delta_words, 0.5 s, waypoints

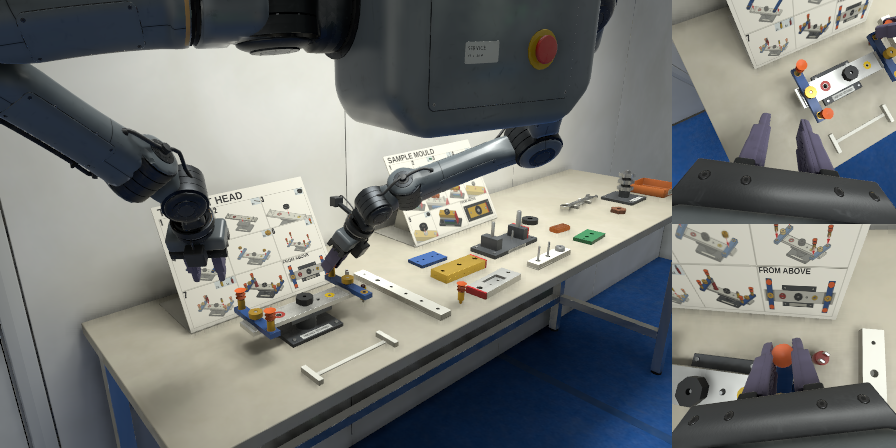R -25 514 1182, -48 80 36, 59 -1 81, 22. L -241 392 878, -2 86 51, 100 0 4, 34. Base. Camera 618, -1 33 94, 100 3 0

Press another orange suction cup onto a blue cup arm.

R up 1 tipaway 0 open 12 L right 0 B500500500
